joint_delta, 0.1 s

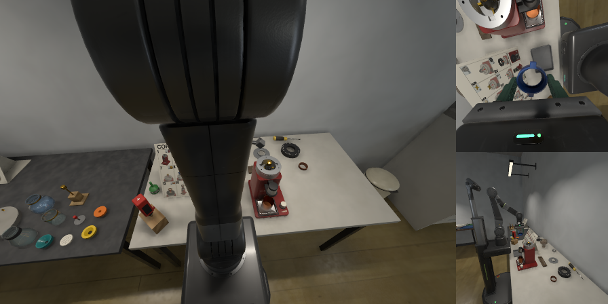R joints -1 4 122 0 54 98, 302 -59 311, 1 1 -100, -99 12 -1, 63. Torso joints 535. Base. Camera -91 -7 817, 69 -6 -72, -8 -100 0

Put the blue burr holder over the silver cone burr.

R594539458495503364498 B500500500
